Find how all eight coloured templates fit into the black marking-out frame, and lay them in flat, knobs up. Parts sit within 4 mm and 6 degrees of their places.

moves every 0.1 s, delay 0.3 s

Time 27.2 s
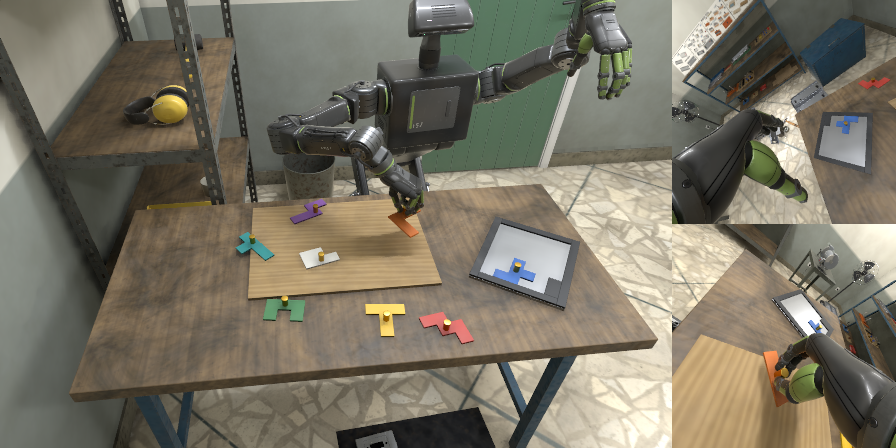C540 R539687489500600500599500485005t516538623i524560625m506557624r490543556l478542551e460659536 L630605495500600500478500598096t515512623i521394624m504394625r487393622l472396602e651611565

R564497501498524500500
R565497501498525500500
R565496500497526500500
R565497500497526501500
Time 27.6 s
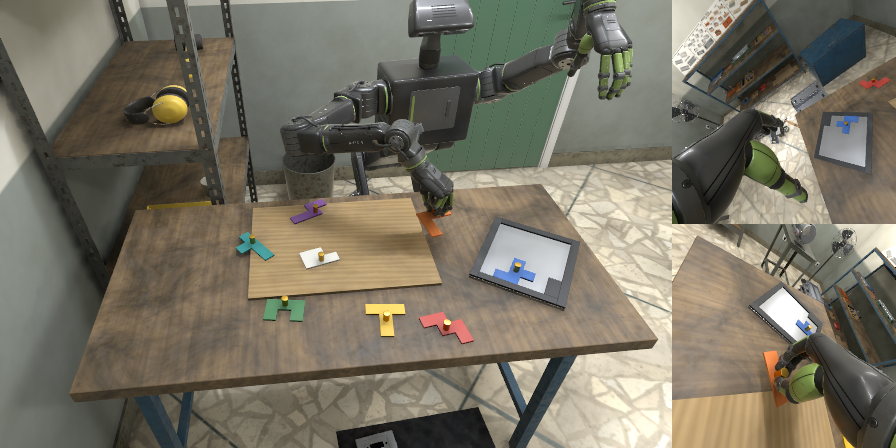C540 R561687489498600499591502458005t516539623i524560625m506557624r490543556l478542551e472655527 L630605495500600500478500598096t515512623i521394624m504394625r487393622l472396602e651611565

R565498500497525501500e575484488
R563499500497524500500e575485496
R556501500497522500500
R547505500497519500500
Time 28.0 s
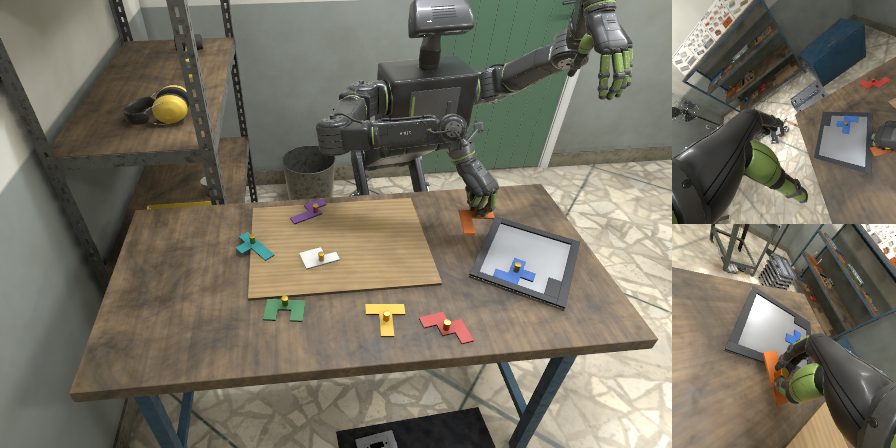C540 R588686489496600497569501428005t516539623i524560625m506557624r490543556l478542551e497649518 L630605495500600500478500598096t515512623i521394624m504394625r487393622l472396602e650611565

R532508500498513500500
R515511501499507500500
R504509500499503500500
R499504500
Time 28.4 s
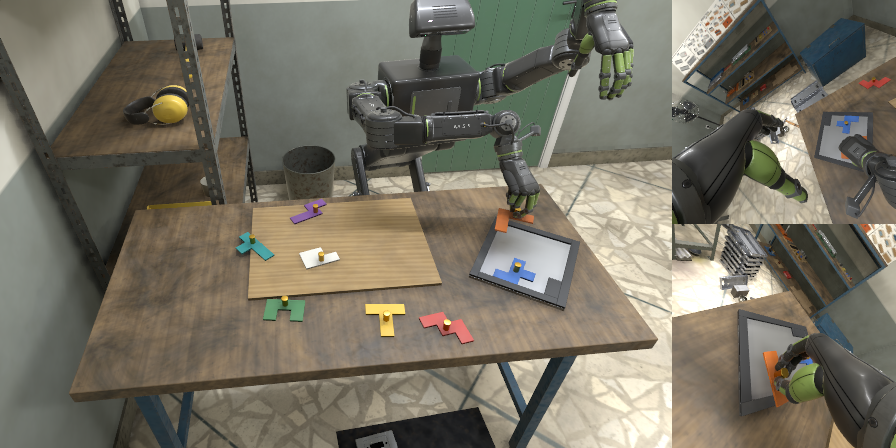C540 R612687488494600495543498410005t516539623i524560625m506557624r490543556l478542551e527645518 L631605495499600500478500598096t515512623i521394624m504394625r487393622l472396602e651611565

hold
R499499501
hold
hold
